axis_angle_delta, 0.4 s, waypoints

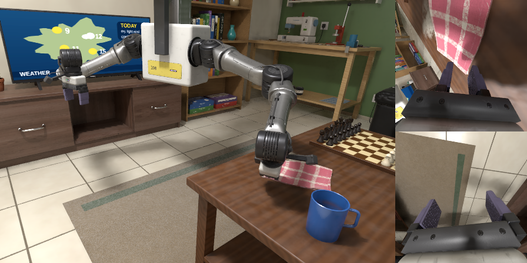R 439 -201 129, 0 0 -100, 0 -100 0, 94. L 364 653 45, -69 -8 -72, 72 8 -69, 33. Camera 1085 820 437, -79 -49 -37, -54 84 4

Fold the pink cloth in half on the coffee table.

right position: -0.1 0.1 0.0; rotation: 0.31 0.19 0.93 0.1
left position: 0.0 -0.5 2.9; rotation: 0.12 -0.99 0.00 7.6; gripper: 4.6
